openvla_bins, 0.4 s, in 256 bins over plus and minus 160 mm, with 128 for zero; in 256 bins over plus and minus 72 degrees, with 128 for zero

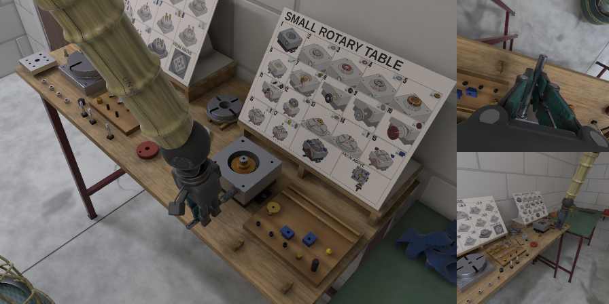R -47 126 886, 11 60 79, -71 -51 49, 11. Base. Camera 1650, 0 -70 -71

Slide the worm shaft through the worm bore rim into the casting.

131 126 130 128 128 128 0 128 128 128
